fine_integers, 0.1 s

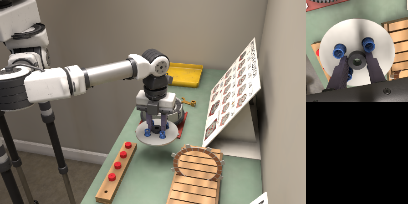R 700 -81 119, 0 0 -100, 100 0 0, 32. Base. Camera 895 -813 685, -23 82 -53, 97 25 -3
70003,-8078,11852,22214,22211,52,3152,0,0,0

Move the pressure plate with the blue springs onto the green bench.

69922,-8284,8352,22207,22190,44,0,2,-1,0
